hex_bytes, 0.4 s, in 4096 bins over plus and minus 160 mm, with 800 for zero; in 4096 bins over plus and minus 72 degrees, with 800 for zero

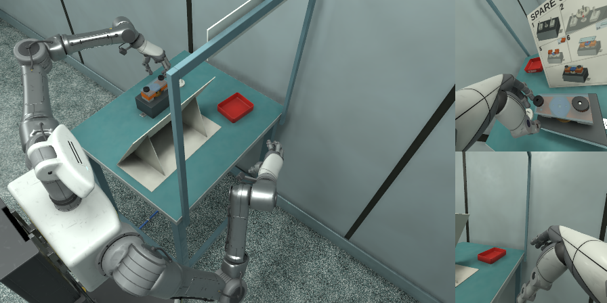R 166 1056 770, -21 70 68, 62 -45 65, 104, tips 9 -10 133, 25 112 135, 7 113 135, -11 113 131. L -251 1081 1219, 1 100 0, -100 1 1, 40, tips 14 -24 134, 27 -85 136, 7 -75 135, -11 -44 72. Base. Camera 1220, 4 80 60, 100 -5 0

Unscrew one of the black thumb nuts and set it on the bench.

8077FE80080080080000080080080080080080080080080080080080086B662803800800800A8380080080080180C8018087C180C800800800801801802
